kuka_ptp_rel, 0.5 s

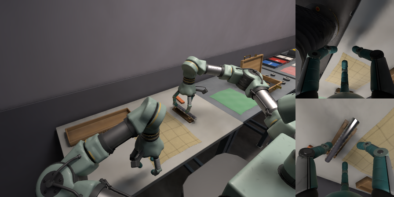R joints 103 36 -90 88 -122 122 96, 538 -206 80, 0 0 -100, -8 100 0, 70, tips 0 -44 147, 37 21 146, -37 22 147. L joints 91 40 -60 133 -125 145 97, 336 177 92, 0 0 -100, 53 85 -1, 44, tips 0 30 147, 26 -15 146, -26 -15 146. Torso joints 255. Base. Camera 47 394 618, 68 -48 -55, -56 -83 2

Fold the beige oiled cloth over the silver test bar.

R: PTP_REL {A1 -3.30, A2 0.80, A3 0.57, A4 0.28, A5 -1.28, A6 -2.17, A7 4.41}
R: GRIP(70.9)
L: GRIP(44.0)
